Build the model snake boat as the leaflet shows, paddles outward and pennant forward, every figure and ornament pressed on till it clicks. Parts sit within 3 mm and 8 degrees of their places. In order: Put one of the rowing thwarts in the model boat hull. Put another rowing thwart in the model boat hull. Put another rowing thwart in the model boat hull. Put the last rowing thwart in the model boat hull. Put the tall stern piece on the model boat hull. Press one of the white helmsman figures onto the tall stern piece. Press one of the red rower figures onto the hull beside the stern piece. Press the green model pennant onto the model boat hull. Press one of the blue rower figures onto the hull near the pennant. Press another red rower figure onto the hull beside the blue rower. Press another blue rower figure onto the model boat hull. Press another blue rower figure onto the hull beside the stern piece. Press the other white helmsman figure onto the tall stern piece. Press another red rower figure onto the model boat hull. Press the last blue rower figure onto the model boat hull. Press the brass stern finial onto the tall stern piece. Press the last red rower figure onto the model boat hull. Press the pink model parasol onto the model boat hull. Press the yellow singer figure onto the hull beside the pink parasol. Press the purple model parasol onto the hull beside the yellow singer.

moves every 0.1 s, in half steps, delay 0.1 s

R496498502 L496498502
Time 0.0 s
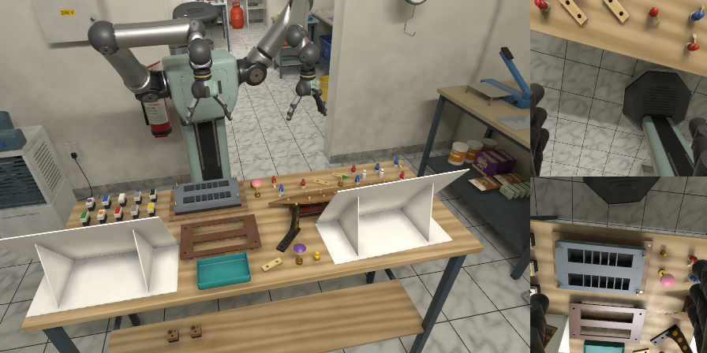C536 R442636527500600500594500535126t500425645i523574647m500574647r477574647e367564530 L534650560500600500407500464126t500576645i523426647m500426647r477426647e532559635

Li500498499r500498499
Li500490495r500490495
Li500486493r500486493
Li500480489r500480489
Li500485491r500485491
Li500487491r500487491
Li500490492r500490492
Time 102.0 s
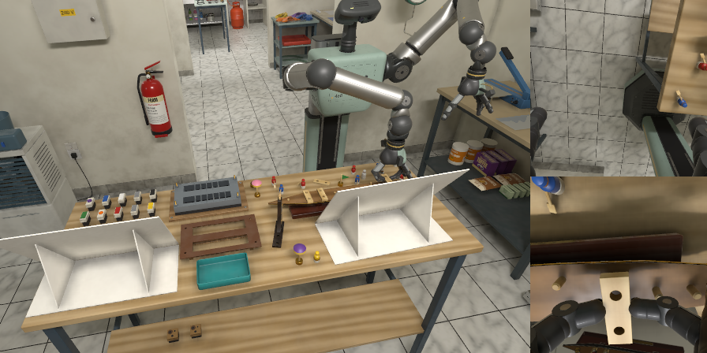C536 R608696504498600498598502519018t500480629i523587641m500516630r477588641e541597523 L685650548500600500402500479126t500576645i523398629m500426647r477398629e695559623

hold
R498498501
hold
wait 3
R496500502
hold
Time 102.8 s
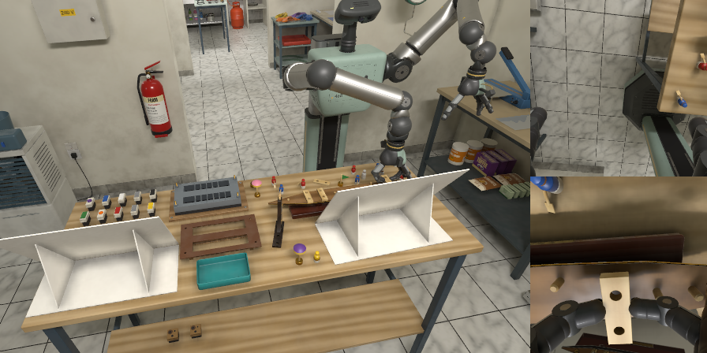C536 R608696504498600498598502519018t500480629i523587641m500516630r477588641e541598523 L685650548500600500402500479126t500576645i523398629m500426647r477398629e695559623

R496498502
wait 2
R497500503
hold
R496502502
R496502502
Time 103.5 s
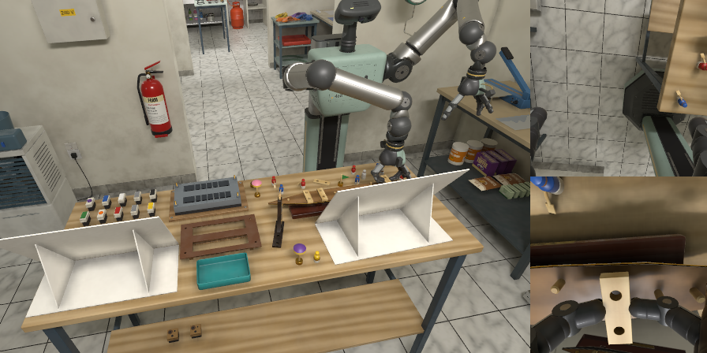C536 R607697504498600498598502519018t500480629i523587641m500516630r477588641e541598523 L685650548500600500402500479126t500576645i523398629m500426647r477398629e695559623

R496504502
hold
R498502501501500497500
R499502503500500496500
R497504503500500494500
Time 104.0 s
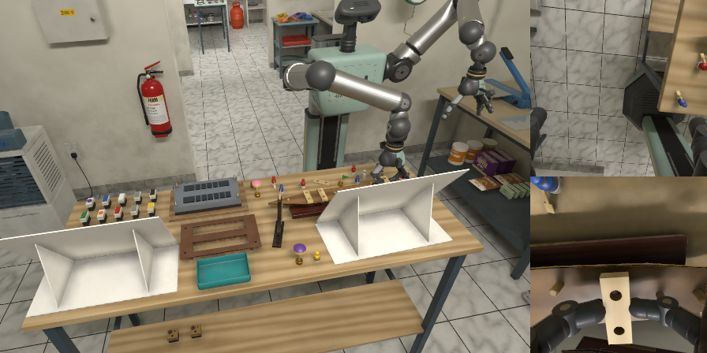C536 R607698504500600499598501519018t500480629i523587641m500516630r477588641e540599522 L685650548500600500402500479126t500576645i523398629m500426647r477398629e695559623

R496504502501500493500
R496502502502500495500
R498502501500500496500
R498502501500500496500
R498502501500500496500
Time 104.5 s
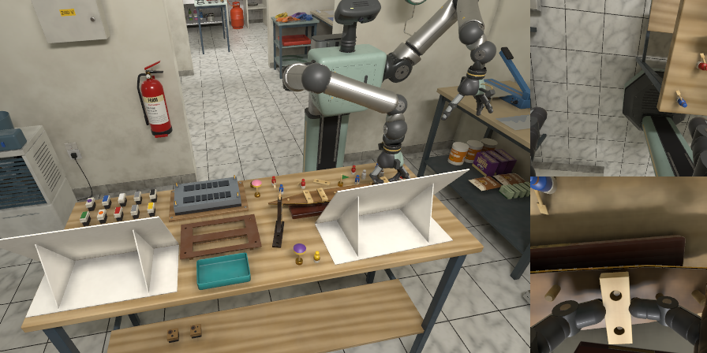C536 R607699504504600499598496519018t500480629i523587641m500516630r477588641e536600521 L685650548500600500402500479126t500576645i523398629m500426647r477398629e695559623

Re496498502
hold
R497498503
hold
Ri500503498m500496499
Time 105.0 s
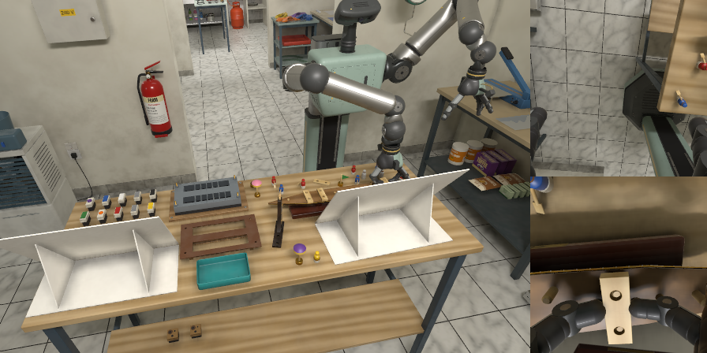C536 R607700504506600499598494519018t500480629i523587641m500516630r477588641e535600521 L685650548500600500402500479126t500576645i523398629m500426647r477398629e694559624

Rt500501500i500501499m500499500
Rt500499500i500501500m500501500
hold
Rt500499500
Rt500498500m500501500
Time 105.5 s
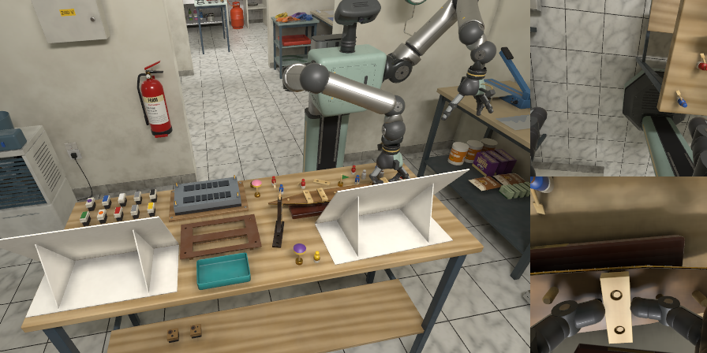C536 R607700504506600499598494519020t500479629i523587641m500517630r477588641e535600521 L685650548500600500402500479126t500576645i523398629m500426647r477398629e694559624

Rt500496500i500500501m500504500r500501499
Rt500495500i500501500m500505500
Rt500497500i500505497r500505497
Rt500499500i500508494r500509493
Ri500511492r500510492
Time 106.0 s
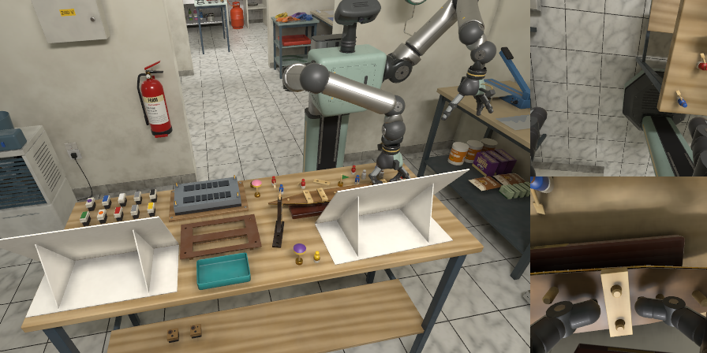C536 R607700504506600499598494519029t500475629i523590639m500522630r477591638e535600521 L685650548500600500402500479126t500576645i523398629m500426647r477398629e694559624

Ri500508494r500505496
Ri500505496
Ri500504497
Ri500505496r500504497
Rr500504497
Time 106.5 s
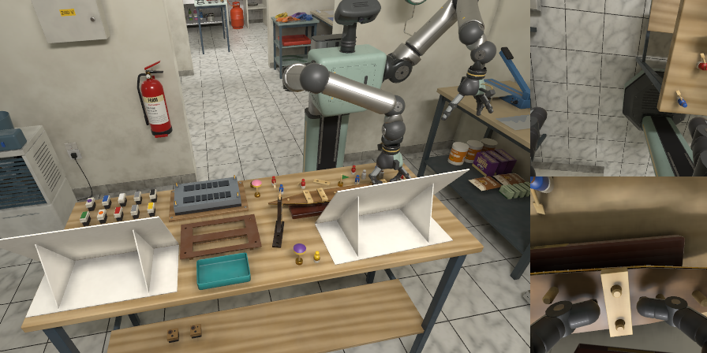C536 R607700504506600499598494519029t500475629i523599633m500522630r477596635e535600521 L685650548500600500402500479126t500576645i523398629m500426647r477398629e694559624

R499492503i500503497r500504497
R499482503r500504496
R498470501
R496460502t500499500m500502500r500503497
R494460502500498500500
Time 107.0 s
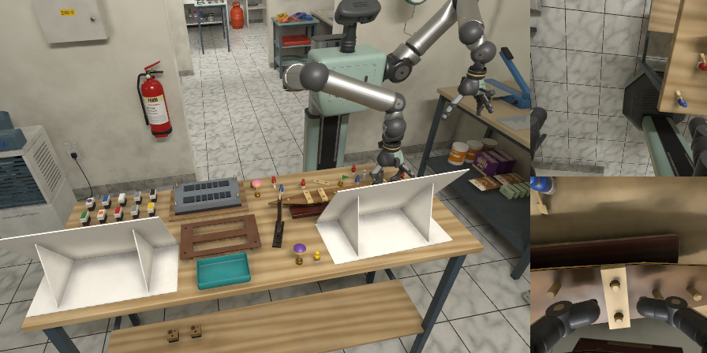C536 R607695504506600499598494519029t500475629i523602629m500522630r477601630e534597522 L685650548500600500402500479126t500576645i523398629m500426647r477398629e694559624

R490464506500492500500m500501500
R473472513500482500500
R456478520498470501500
R439482525498464501500e450472510
R430484529499464503500
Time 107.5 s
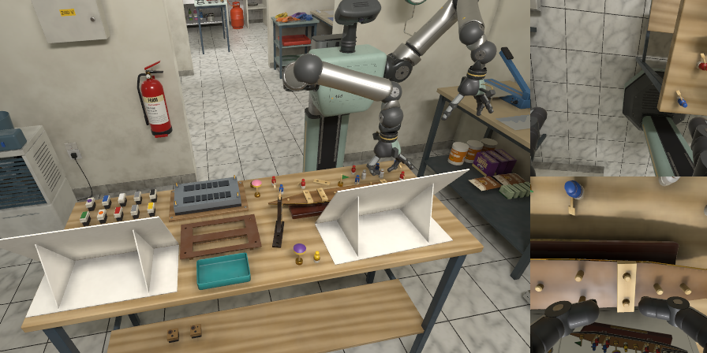C536 R601687507506600499593495535031t500475629i523602629m500524631r477602629e525590524 L685650548500600500402500479126t500576645i523398629m500426647r477398629e695559623

R423486534499464503500
R421490535499464503500
R426494531499466503500
R430498529502466504500
R436502529502466504500
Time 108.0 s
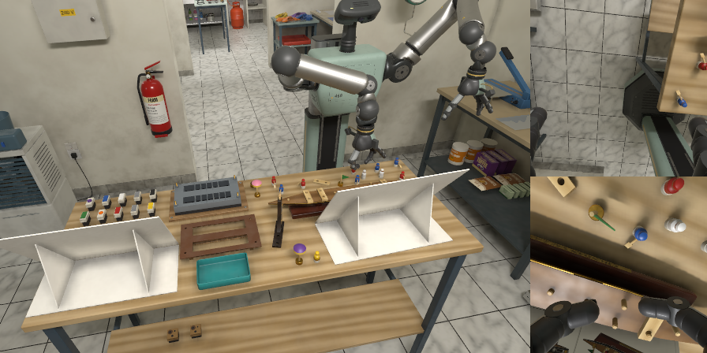C536 R580685516504600499577497564031t500475629i523602629m500524631r477602629e507587528 L685650548500600500402500479126t500576645i523398629m500426647r477398629e695559623

R442508526499464503500e457494516
R445512525499464503500
R446516527500466504500
R446524527500466504500
R446530527499466503500
